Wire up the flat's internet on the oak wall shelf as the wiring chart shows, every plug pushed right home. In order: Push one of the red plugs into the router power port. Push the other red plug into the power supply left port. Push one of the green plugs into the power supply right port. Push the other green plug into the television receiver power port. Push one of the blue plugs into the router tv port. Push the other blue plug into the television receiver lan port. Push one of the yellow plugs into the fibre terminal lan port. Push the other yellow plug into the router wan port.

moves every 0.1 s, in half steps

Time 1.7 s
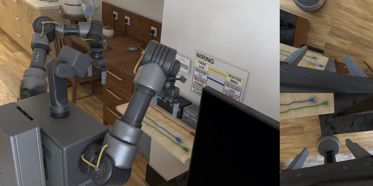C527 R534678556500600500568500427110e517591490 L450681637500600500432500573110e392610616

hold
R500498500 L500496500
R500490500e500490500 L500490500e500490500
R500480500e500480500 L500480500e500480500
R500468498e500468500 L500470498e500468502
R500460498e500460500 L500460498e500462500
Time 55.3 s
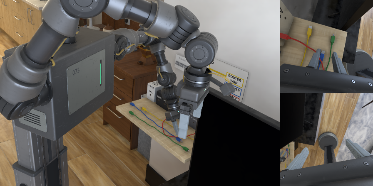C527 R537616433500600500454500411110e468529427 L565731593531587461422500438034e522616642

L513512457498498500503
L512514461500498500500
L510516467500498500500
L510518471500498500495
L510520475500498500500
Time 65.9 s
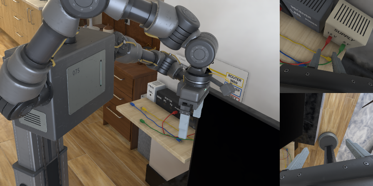C527 R537616433500600500454500411110e468529427 L586726601529586541583499444032e538644620

L427496540502466502500e521440509
L427498540502466502500e518450507
L432498536500466502500e514460507
L434500534500466502500e508468506
L434502532500466502500e504476506
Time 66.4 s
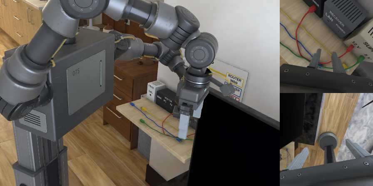C527 R537616433500600500454500411110e468529427 L569726610516586548595499469032e541632623

L434504530500466500500
L434506528500466500500e498484508
L434504528500468502500e500480508
L436506528500468502500e500478508
L434510528500466502500
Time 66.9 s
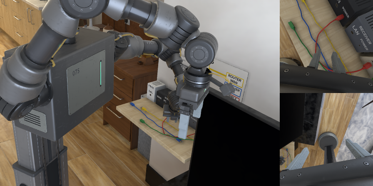C527 R537617433500600500455500411110e468529427 L554727616503586550600499495032e541627625

L436508530500466500500e489486515
L436510532500468500500
L438510534500468500500
L438510534500468502500
L440514534500468500500
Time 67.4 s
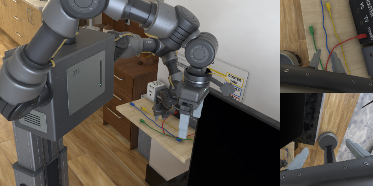C527 R537616433500600500454500411110e468529427 L537730625488586549597499526032e536625630

L442516535500468500500
L442522537498468500500
L444522537498468500500
L450522535500470500500
L456520531500474500500
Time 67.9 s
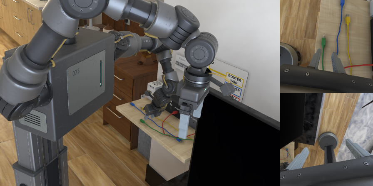C527 R537616433500600500454500411110e468529427 L522735634475586544586499552032e531623635

L467518524500480500500
L475512517500486500500
L488506507
hold
L500500500
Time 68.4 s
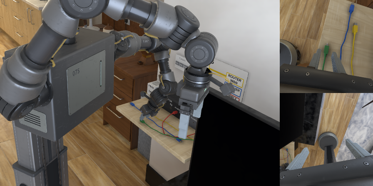C527 R537616433500600500454500411110e468529427 L517738638470586541580499560032e529623636

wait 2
L500504502
L498508502498498500500
L496512504
L496516506500498500500
L496520508500496500500
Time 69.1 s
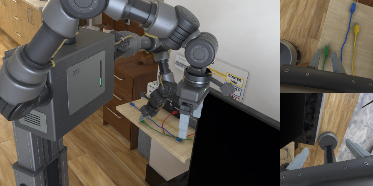C527 R537616433500600500454500411110e468529427 L517740638470587540579499561032e529624636

L496520508
L496516508
L496514506500498500500
L496510504
L496506502500498502500
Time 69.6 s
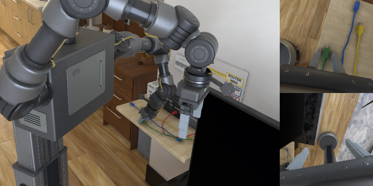C527 R537616433500600500454500411110e468529427 L516745640469587539578499563032e529627635

L498504500
hold
hold
L500498500500500498468
hold
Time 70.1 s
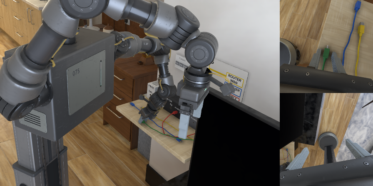C527 R537616433500600500454500411110e468529427 L516745640468586539577500563032e530627634

hold
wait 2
L500500500
hold
hold
L504494496500506500500
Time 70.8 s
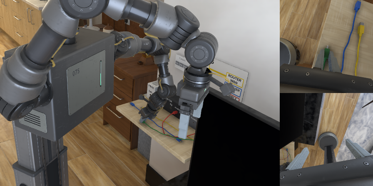C527 R537616433500600500454500411110e468529427 L516745640469587539577500563014e529627635

L508488494500512500500
L513478489500520500500
L517472487500526500500
L521472483500530500500
L523476483500532502500
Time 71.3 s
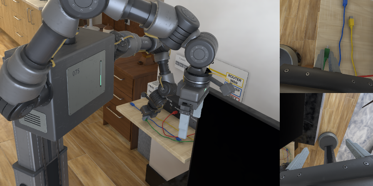C527 R537616433500600500454500411110e468529427 L520739637477587544589500546014e529625635

L523480481500532502500
L525484481500530500500
L527486480500530500500
L529486480500530500500
L533486478500530498500
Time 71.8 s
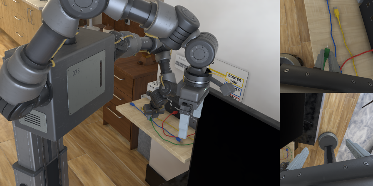C527 R537616433500600500454500411110e468529427 L526736633488587548597501523014e531624635

L535486478500530498500
L537488476500530500500
L537490478502530500500
L539492476500530500500
L539492476500532500500
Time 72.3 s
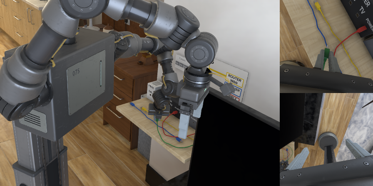C527 R537616433500600500454500411110e468529427 L536733627502587550600500495014e533625633

L539492478500532500500
L539494478500530498500
L539496480500530498500
L539498480500530500500
L539500482500530500500
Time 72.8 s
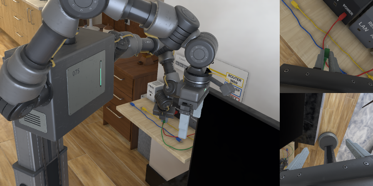C527 R537616433500600500454500411110e468529427 L546731622516587547595500468014e534625632

L543500483500530500500e504492498
L543502485500530498500
L545502483500530498500
L545504485500530500500
L549504487498532500500
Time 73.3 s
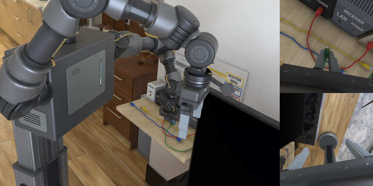C527 R537616433500600500454500411110e468529427 L558732618527587542583500445014e534624632

L549504491498532500500
L546506495498530500500
L546506499500530500500
L544506503500530498500
L545506511500526498500
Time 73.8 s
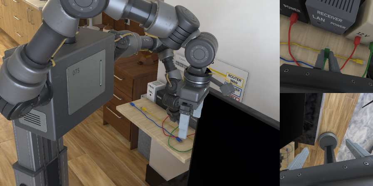C527 R537616433500600500454500411110e468529427 L570734617537587533566500425014e532622634

L545508517498518500500
L545510523498512500500
L541510524500508500500
L533508520
L523506515500504500500
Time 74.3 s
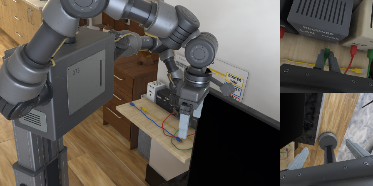C527 R537616433500600500454500411110e468529427 L580737623540587530560500420014e532622634

L512502509
hold
hold
hold
hold
L502500502
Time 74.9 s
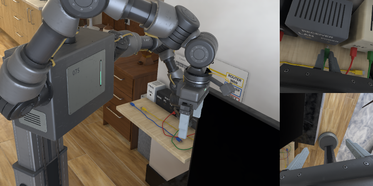C527 R537616433500600500454500411110e468529427 L581737624540587529559500419014e532622634

L506498504
L506498504
L506498504
L504500502
L504500502
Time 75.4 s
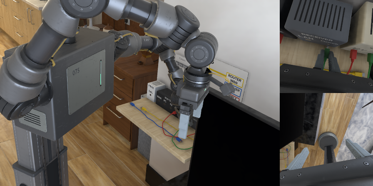C527 R537616433500600500454500411110e468529427 L582737625540587529559500419014e532622634

L504500502
L504498502
L504498502
L504500504
L504500504
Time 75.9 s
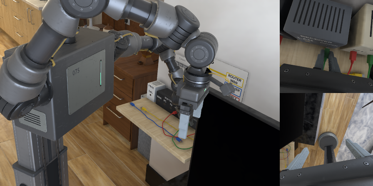C527 R537616433500600500454500411110e468529427 L583737626540587529559500419014e532622634

L504500502
L504500504
L506500504
L506500504
L506500504
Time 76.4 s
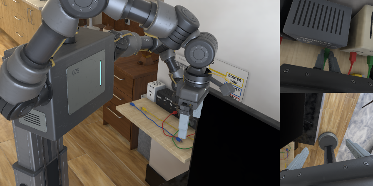C527 R536616433500600500454500411110e468529427 L584737626540587529559500419014e532622634

L508500504
L508500506
L510500507
L510502507
L512502509
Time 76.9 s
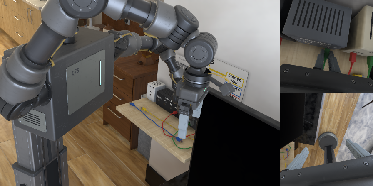C527 R536616433500600500454500411110e468529427 L584737626540587529559500419014e532622634

L512500509
L513500511
hold
L512500509
L512500509
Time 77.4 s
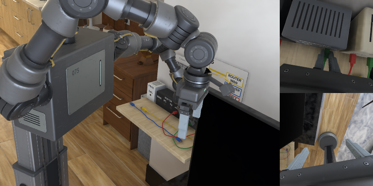C527 R536616433500600500454500411110e468529427 L585737627539587528559500419014e532622634

hold
hold
hold
L506500504
L502500502502498496516
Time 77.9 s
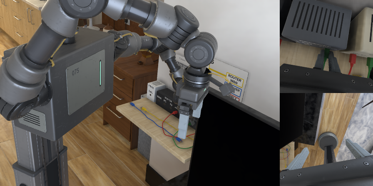C527 R536616433500600500454500411110e468529427 L585737627540587529559500419014e532623634

L500500500
hold
L498500498500500500500
L496496498
L490480493500498500500
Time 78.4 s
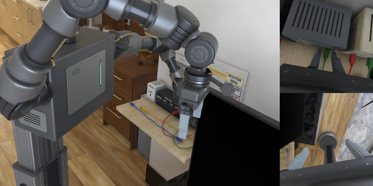C527 R537616433500600500454500411110e468529427 L585736627540587529559500419030e532623634

L483464491500494500500
L473458488500488500505
L464464492500480500500
L454472505502474500500
L447480519502468500497
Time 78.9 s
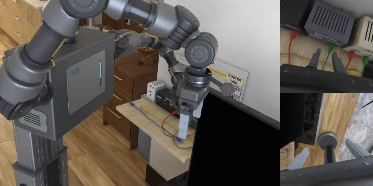C527 R537616433500600500454500411110e468529427 L577728625536587534569500428035e529618637

L440486532500468500500
L433490542500468500500
L427492550500468500500
L427492552500468500500
L431494550500468500500
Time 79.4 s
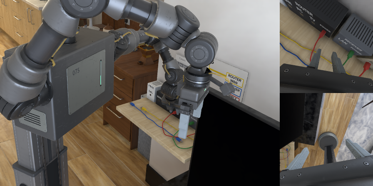C527 R537616433500600500455500411110e468529427 L559725637525586544588499452032e524614640

L433498548500468502500
L439500544500468502500
L443500543500468500500
L445500541502466500500
L445502541500466500500
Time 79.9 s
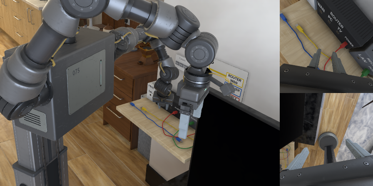C527 R537616433500600500454500411110e468529427 L544725648511586549598500479032e521610643

L448504537500468500500
L448504539500468500500
L448504537500468502500
L448504539500468502500
L447506541500468500500
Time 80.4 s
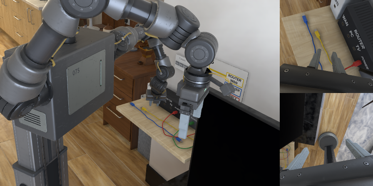C527 R537616433500600500454500411110e468529427 L530726658497586550600500507032e518609644

L449508543500468500500
L449508545500468500500
L449508547500468500500
L447510551500468500500e490500505
Re500500500 L447514553500468500500
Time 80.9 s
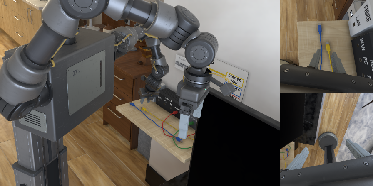C527 R537617433500600500454500411110e468529427 L517729669483586547594500535032e517608645

L445520555500468500500
L444526559500468500500
L449534555500472500500
L457530550500476500500
L468524538500480500500
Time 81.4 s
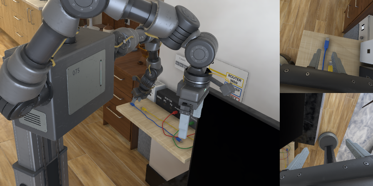C527 R537616433500600500454500411110e468529427 L505736683472586542582500557032e519613644

L476516529500486500500
L487508513
L494502504500498500500
hold
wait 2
L500502502
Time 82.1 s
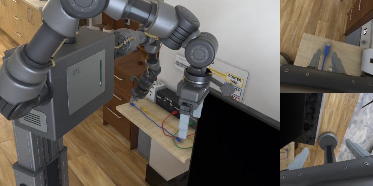C527 R537616433500600500454500411110e468529427 L502738686470586540580500560032e520617643

L500508504500502500500
L498514504
L496518506500504500500
L496518508
L496520508500504500500
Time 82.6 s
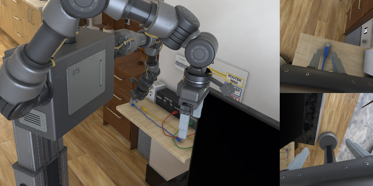C527 R537616433500600500454500411110e468529427 L502741687470586541581500559032e520620642

L498518506
L496514506500504500500
L498510504
L498506502
hold
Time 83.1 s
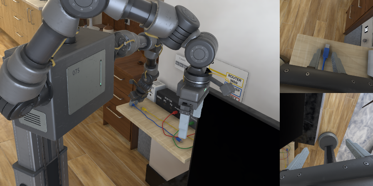C527 R537616433500600500454500411110e468529427 L501745688471586541582500557032e521624641

hold
L500500500500500500468
hold
hold
hold
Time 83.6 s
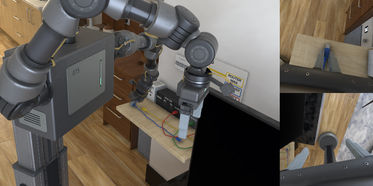C527 R537616433500600500454500411110e468529427 L501745689471586542582500557014e521624641

hold
hold
L494492508
L489484519
L480474535
L473470544500502498500
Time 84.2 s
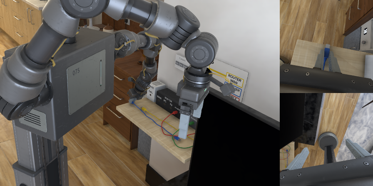C527 R537616433500600500454500411110e468529427 L498741693471586542582500557014e520623642

L467472552500506498500
L464478558498510500500
L462482562500514500500
L464484562500516500500
L471486550500518500500
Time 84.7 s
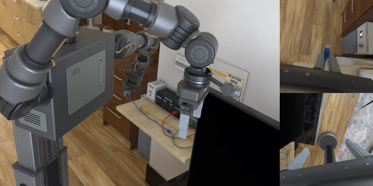C527 R537616433500600500454500411110e468529427 L490737706476587544587500549014e517623643

L484486535500518500500
L497488518500522498500
L506488506500526498500
L510488501502530500500
L514488497502532500500
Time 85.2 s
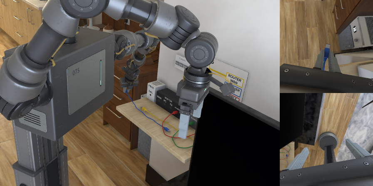C527 R537616433500600500454500411110e468529427 L490734711487587548596500528014e515623644

L514490493500530500500
L516490493500530500500
L517492491500530500500
L519492487500530500500
L521492485500530500500
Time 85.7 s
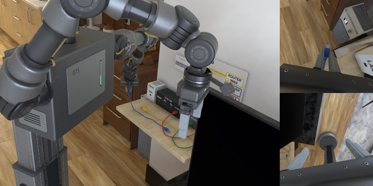C527 R537616433500600500454500411110e468529427 L494731709499586550600500502014e515619645

L521494483500530498500
L519494481498530498500
L519494481498530500500
L523496477500530500500
L526498473500530500500
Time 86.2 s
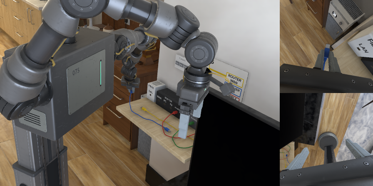C527 R537616433500600500454500411110e468529427 L499730705511587549598500478014e515617645

L530496468500530500500
L534496462500532500500
L539498454500530498500
L541498448500530498500
L545498447500530500500
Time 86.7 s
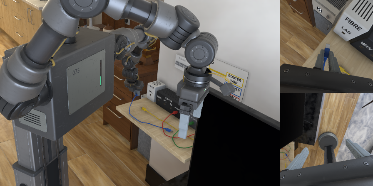C527 R537616433500600500454500411110e468529427 L508730695524586544588499453014e515613645

L545498447500530500500
L547498445498530500500
L545498445498530500500
L543498448500526500500
L543500448500520498500
